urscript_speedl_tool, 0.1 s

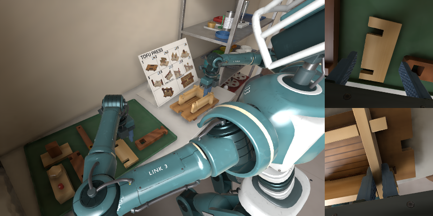R 268 556 784, 0 100 0, 74 0 67, 11. L -146 565 437, 0 100 0, 77 0 64, 74. Base. Camera 1448, 2 64 76, 100 -3 0

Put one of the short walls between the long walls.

speedl(in_tool([-0.003, 0.009, 0.010, 0.00, 0.00, 0.00]), a=5) # right
rq_move(254) # right
speedl(in_tool([-0.006, -0.001, -0.001, 0.00, 0.00, 0.00]), a=5) # left
rq_move(84) # left
set_base([0.000, 0.000, 0.00])
